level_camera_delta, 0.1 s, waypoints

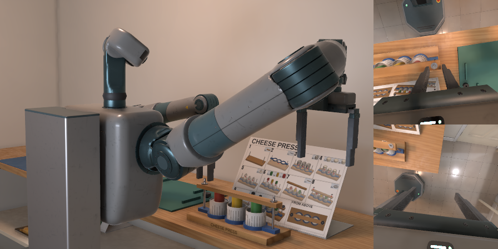R 352 262 1313, 0 100 0, 70 0 -72, 128. L 69 442 1838, 0 100 0, -71 0 71, 41. Base. Camera 592, 0 14 99, 100 -1 0

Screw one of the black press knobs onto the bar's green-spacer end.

R500500500500500500500 L506486595500484500511 B500500500
